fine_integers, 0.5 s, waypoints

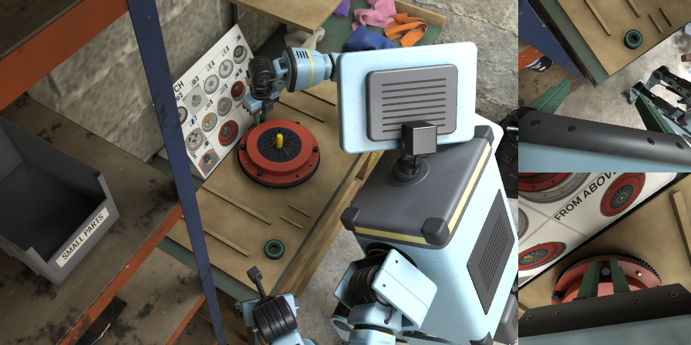R 643 -135 72, 0 0 -100, -34 -94 0, 21. L 289 398 154, 33 -35 -88, -72 -70 0, 110. Base. Camera 89 724 1237, 31 -48 -82, -84 -55 0
64293,-13505,7198,-30907,5420,-25,2062,28861,39828,15427,26413,-11188,6717,11000,0,0,0

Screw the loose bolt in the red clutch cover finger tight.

64344,-13288,7110,-31371,-171,-24,2062,28853,39827,15422,26412,-11187,6717,11000,-1,4,0
